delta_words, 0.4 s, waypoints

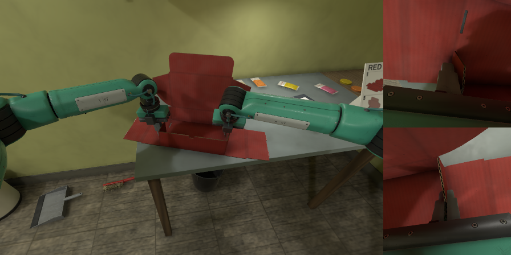R 141 487 515, 9 92 39, 98 0 -21, 2. L -127 499 511, 15 99 -4, 97 -16 -19, 0. Base. Head 5 43. Camera 527, 0 68 73, 100 0 0

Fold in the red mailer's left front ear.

R right 1 down 13 away 1 tipnear 1 open 1 L right 53 near 26 tipright 2 B500500500
